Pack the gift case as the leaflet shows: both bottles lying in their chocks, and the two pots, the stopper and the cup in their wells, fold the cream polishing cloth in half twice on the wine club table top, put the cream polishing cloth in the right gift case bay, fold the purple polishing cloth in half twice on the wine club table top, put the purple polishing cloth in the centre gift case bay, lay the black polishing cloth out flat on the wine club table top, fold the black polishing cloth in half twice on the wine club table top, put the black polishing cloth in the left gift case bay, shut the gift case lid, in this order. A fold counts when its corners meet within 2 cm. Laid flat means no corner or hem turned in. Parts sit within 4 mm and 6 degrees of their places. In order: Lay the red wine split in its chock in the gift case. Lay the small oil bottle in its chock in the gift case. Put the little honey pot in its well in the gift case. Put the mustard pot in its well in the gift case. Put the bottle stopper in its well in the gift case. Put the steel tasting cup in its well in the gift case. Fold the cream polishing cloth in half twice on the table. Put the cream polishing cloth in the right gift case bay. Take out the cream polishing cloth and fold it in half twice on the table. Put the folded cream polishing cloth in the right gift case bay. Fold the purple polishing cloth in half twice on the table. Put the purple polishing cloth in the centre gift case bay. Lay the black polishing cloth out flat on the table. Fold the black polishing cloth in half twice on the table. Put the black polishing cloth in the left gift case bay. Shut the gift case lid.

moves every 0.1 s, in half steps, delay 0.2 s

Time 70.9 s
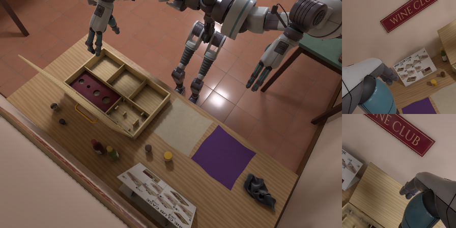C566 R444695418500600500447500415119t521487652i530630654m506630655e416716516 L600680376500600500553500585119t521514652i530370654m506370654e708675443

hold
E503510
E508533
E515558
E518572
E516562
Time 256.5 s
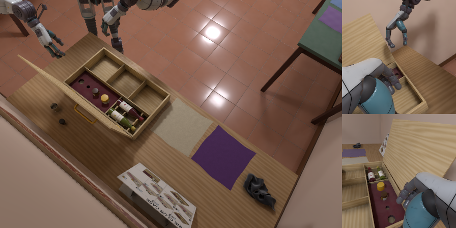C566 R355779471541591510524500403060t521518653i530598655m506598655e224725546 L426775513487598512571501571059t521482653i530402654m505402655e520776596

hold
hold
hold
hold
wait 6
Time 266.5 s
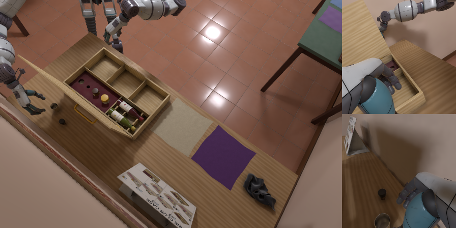C566 R328818397547587513511509401057t521519653i530597655m506597655e251780520 L426795513487598512571500571059t521482653i530402654m505402655e530789591

R508502492
R508502492
R508502492
R510502492498500500500
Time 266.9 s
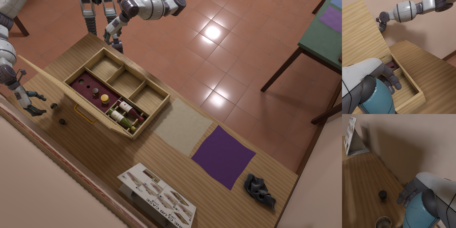C566 R330818395547587513511509401057t521519653i530597655m506597655e253780519 L426795513487598512571500571059t521482653i530402654m505402655e530789591

R510502492
R508502490
R508502490
R508502492
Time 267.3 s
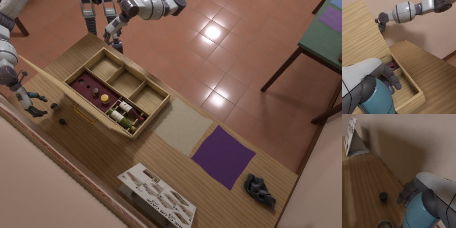C566 R331819393547587512512508401057t521519653i530597655m506597655e255780517 L426795513487598512571500571059t521482653i530402654m505402655e530789591

R508502492
R510502492
R510502494
R510504496
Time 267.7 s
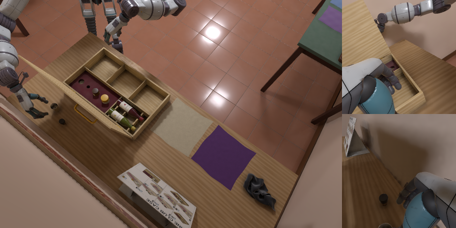C566 R333819391547587512511508401057t521519653i530597655m506597655e257781516 L426795513487598512571500571059t521482653i530402654m505402655e530789591

R510506498
R510506498
R510506496
R510506496
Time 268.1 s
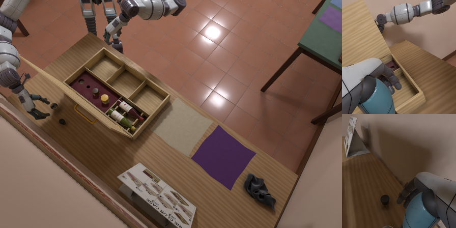C566 R335820391547587512512508401057t521519653i530597655m506597655e259781514 L426795513487598512571500571059t521482653i530402654m505402655e530789591

R510506496
R510506496
R510504496
R510506498
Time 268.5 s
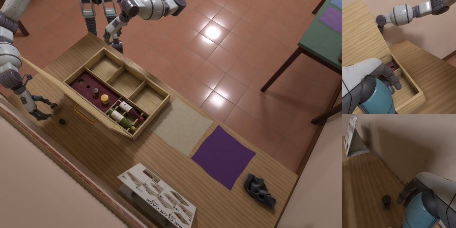C566 R337821390547587512511508401057t521519653i530597655m506597655e261782514 L426795513487598512571500571059t521482653i530402654m505402655e530789591

R510506498
R510506500
R510506498
R510506498500500498500
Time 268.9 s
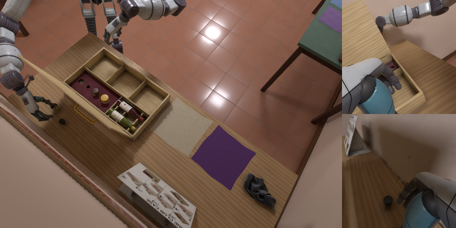C566 R339823389547587512511508401057t521519653i530597655m506597655e262783513 L426795513487598512571500571059t521482653i530402654m505402655e530789591

R510508498
R510508500
R510508500
R508506498
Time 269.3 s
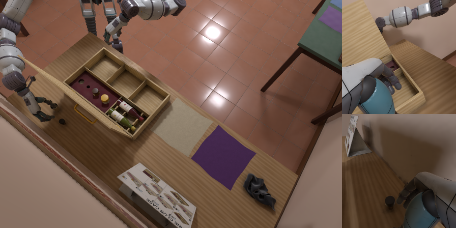C566 R341824389548587512512508401057t521519653i530597655m506597655e264783512 L426795513487598512571500571059t521482653i530402654m505402655e530789591

R508506498
R508506498
R510508500
R510506498
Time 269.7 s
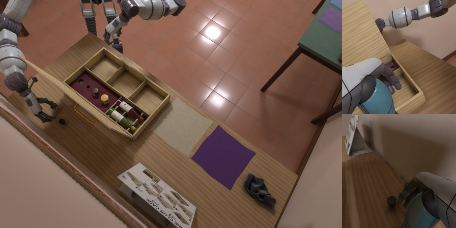C566 R343825389548587512512508401057t521519653i530597655m506597655e265784512 L426795513487598512571500571059t521482653i530402654m505402655e530789591

R510506498
R510506498
R512508500
R512506498
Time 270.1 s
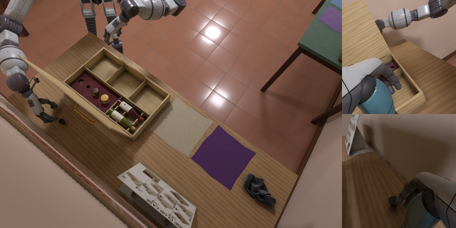C566 R345826388548587512512508401057t521519653i530597655m506597655e266785511 L426795513487598512571500571059t521482653i530402654m505402655e530789591

R510506498
R510506498
R510508500
R510506498e502496496
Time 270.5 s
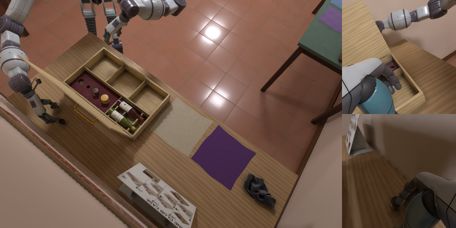C566 R347828388548587512512508401057t521519653i530597655m506597655e268786511 L426795513487598512571500571059t521482653i530402654m505402655e530789591

R510506498
R510506498
R510508498
hold
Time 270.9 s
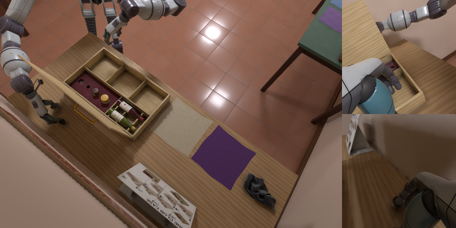C566 R349829388548587512512507401057t521519653i530596655m506597655e269785510 L426795513487598512571500571059t521482653i530402654m505402655e530789591

R504508500i500501500
R498502500
R498504500i500502500
hold
